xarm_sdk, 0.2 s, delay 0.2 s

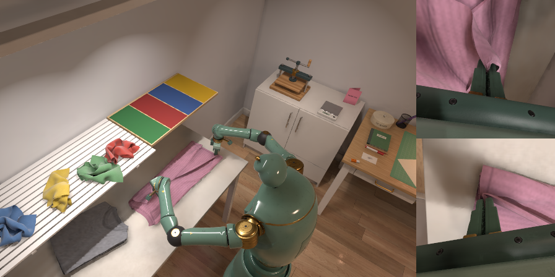R 625 -280 823, 0 0 -100, -50 87 0, 2. L 693 231 868, 47 -15 -87, 85 -19 49, 3. Base. Camera -63 903 2302, 39 -60 -70, -79 -60 8
right.set_servo_cartesian([625.3, -280.3, 822.8, 179.9, -0.2, -149.9])
right.set_gripper_position(18)
left.set_servo_cartesian([693.4, 230.7, 867.8, 150.7, 2.4, 76.2])
left.set_gripper_position(22)
base.move(0.0, 0.0, 0.0)

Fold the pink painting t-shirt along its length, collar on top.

right.set_servo_cartesian([628.2, -280.8, 820.0, 179.9, 0.0, -146.1])
right.set_gripper_position(0)
left.set_servo_cartesian([707.8, 233.1, 856.7, 147.9, 4.2, 78.5])
left.set_gripper_position(17)
base.move(0.3, 0.0, 0.0)
